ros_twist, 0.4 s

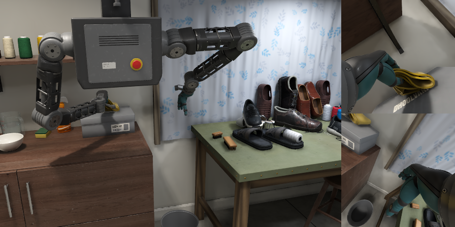R 329 -377 230, -1 0 -100, 100 0 -1, 96, tips 15 -13 123, 21 106 124, 4 106 125, -12 107 122. L 595 38 245, 78 -13 -61, -61 9 -79, 9, tips 15 -33 125, 21 -57 126, 4 -57 126, -12 -62 121. Base. Camera -1293 112 749, 92 -24 -30, -25 -97 -1

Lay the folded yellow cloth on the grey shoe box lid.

right_twist: {linear: {x: 0.000, y: 0.000, z: 0.000}, angular: {x: 0.00, y: 0.00, z: 0.00}}
right_gripper: {position: 0.096}
right_thumb: {thumb_x: 0.000, thumb_y: 0.000, thumb_z: 0.000}
right_index: {index_x: 0.000, index_y: 0.000, index_z: 0.000}
right_middle: {middle_x: 0.000, middle_y: 0.000, middle_z: 0.000}
right_ring: {ring_x: 0.000, ring_y: 0.000, ring_z: 0.000}
left_twist: {linear: {x: -0.079, y: 0.084, z: -0.065}, angular: {x: 0.00, y: 0.00, z: 0.00}}
left_gripper: {position: 0.000}
left_thumb: {thumb_x: 0.000, thumb_y: 0.000, thumb_z: 0.000}
left_index: {index_x: 0.000, index_y: 0.000, index_z: 0.000}
left_middle: {middle_x: 0.000, middle_y: 0.000, middle_z: 0.000}
left_ring: {ring_x: 0.000, ring_y: 0.000, ring_z: 0.000}
cmd_vel: {linear: {x: 0.000, y: 0.000}, angular: {z: 0.000}}
